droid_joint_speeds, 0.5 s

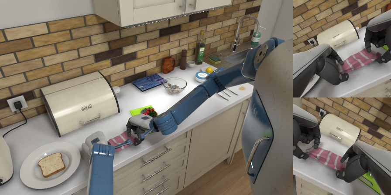R joints 16 52 -53 126 -9 -91 106, 603 -326 944, 31 -2 -95, 69 -68 24, 23, tips 21 36 177, 22 97 178, 9 62 105, -14 57 94, -30 55 85. L joints 58 16 -87 85 40 -31 42, 712 -218 945, 1 -32 -95, -70 68 -24, 22, tips 21 -35 177, 22 -97 178, 9 -62 106, -14 -57 93, -30 -55 85. Torso joints 567. Camera 370 439 1765, 16 -80 -58, -98 -19 -2

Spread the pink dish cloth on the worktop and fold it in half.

[0.05, 0.05, 0.05, 0.10, 0.14, -0.05, -0.07, 0.84, 0.000, 0.000, 0.000, 0.000, 0.000, 0.000, 0.000, 0.000, 0.000, 0.000, 0.000, 0.000, 0.000, 0.000, 0.000, 0.10, 0.03, -0.01, 0.07, 0.15, -0.07, -0.05, 0.83, 0.000, 0.000, 0.000, 0.000, 0.000, 0.000, 0.000, 0.000, 0.000, 0.000, 0.000, 0.000, 0.000, 0.000, 0.000, 0.000]
